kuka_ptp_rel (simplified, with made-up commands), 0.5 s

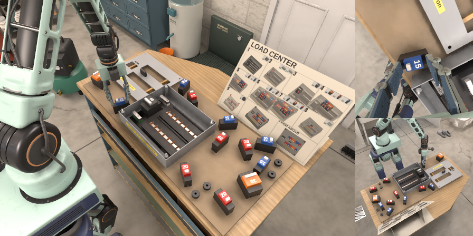R joints -25 35 16 116 -18 32 -19, 366 269 83, -1 -1 -100, 96 -29 0, 53. Torso joints 426. Base. Camera 80 -432 774, 43 50 -75, 75 -66 -1

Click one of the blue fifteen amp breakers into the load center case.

PTP_REL {A1 -0.34, A2 0.69, A3 -0.26, A4 -0.26, A5 -0.20, A6 -0.29, A7 0.27}
GRIP(25.3)
